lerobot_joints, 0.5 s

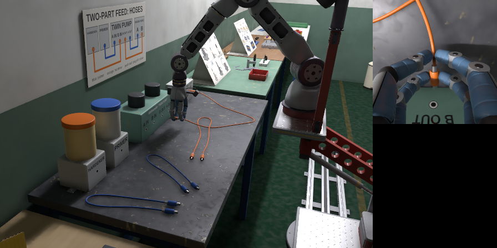R joints -22 40 104 1 37 -71, 784 204 56, -2 0 -100, -4 100 0, 2, tips 18 -10 146, 18 8 146, -18 12 147, -18 -14 147. Torso joints 430. Base. Camera 280 1584 654, 29 -87 -39, -94 -33 4
{"j1.pos": -21.5, "j2.pos": 39.9, "j3.pos": 104.5, "j4.pos": 0.9, "j5.pos": 36.5, "j6.pos": -71.3, "grip.pos": 2, "thumb_x.pos": 18.3, "thumb_y.pos": -10.1, "thumb_z.pos": 145.7, "index_x.pos": 18.4, "index_y.pos": 8.1, "index_z.pos": 145.6, "middle_x.pos": -18.4, "middle_y.pos": 12.4, "middle_z.pos": 147.2, "ring_x.pos": -18.4, "ring_y.pos": -14.1, "ring_z.pos": 146.9, "t1.pos": 430.0, "forward.pos": 0.0, "left.pos": 0.0, "turn_left.pos": 0.0}

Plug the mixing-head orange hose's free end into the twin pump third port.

{"j1.pos": -20.6, "j2.pos": 41.8, "j3.pos": 100.1, "j4.pos": 0.9, "j5.pos": 39.0, "j6.pos": -70.4, "grip.pos": 0, "thumb_x.pos": 18.3, "thumb_y.pos": -5.5, "thumb_z.pos": 144.6, "index_x.pos": 18.4, "index_y.pos": 3.1, "index_z.pos": 143.5, "middle_x.pos": -18.4, "middle_y.pos": 2.6, "middle_z.pos": 143.2, "ring_x.pos": -18.4, "ring_y.pos": -4.1, "ring_z.pos": 143.9, "t1.pos": 430.0, "forward.pos": 0.0, "left.pos": 0.1, "turn_left.pos": 0.0}
